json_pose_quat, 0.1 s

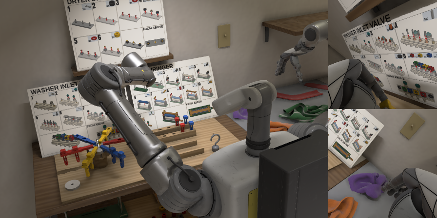R 460 -513 250, 0 0 -100, 100 0 0, 104, tips 9 -10 133, 25 112 135, 7 113 135, -11 113 131. L 734 174 190, 0 3 -100, -73 -69 -2, 4, tips 16 -35 134, 18 -63 135, 7 -49 67, -11 -47 60. Base. Camera -627 596 826, 82 -39 -42, -46 -89 -8
{"right": {"position": [0.460, -0.513, 0.250], "rotation": [0.001, -0.707, -0.707, 0.000], "gripper": 0.104, "thumb": [0.009, -0.010, 0.133], "index": [0.025, 0.112, 0.135], "middle": [0.007, 0.113, 0.135], "ring": [-0.011, 0.113, 0.131]}, "left": {"position": [0.734, 0.174, 0.190], "rotation": [0.013, -0.918, 0.395, 0.006], "gripper": 0.004, "thumb": [0.016, -0.035, 0.134], "index": [0.018, -0.063, 0.135], "middle": [0.007, -0.049, 0.067], "ring": [-0.011, -0.047, 0.060]}, "base": [0.000, 0.000, 0.000]}

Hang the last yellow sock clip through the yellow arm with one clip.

{"left": {"position": [0.738, 0.207, 0.185], "rotation": [0.022, -0.941, 0.338, 0.011], "gripper": 0.000, "thumb": [0.020, -0.065, 0.122], "index": [0.022, -0.035, 0.122], "middle": [0.007, -0.048, 0.067]}}
